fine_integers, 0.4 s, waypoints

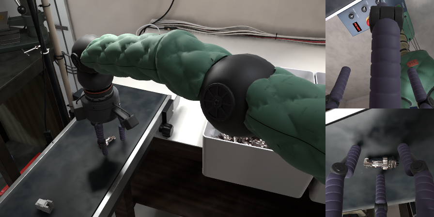R 665 -523 88, 0 0 -100, -21 98 0, 57. L 571 -23 426, 0 0 -100, 0 -100 0, 102. Camera 351 -73 619, 27 -73 -63, -94 -33 -2
66527,-52310,8827,3240,-31215,-14,5709,57111,-2339,42589,-31396,13,29,10200

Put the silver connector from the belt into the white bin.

66587,-52517,8427,3069,-31238,39,4208,57127,-2333,42596,-31407,16,3,10200
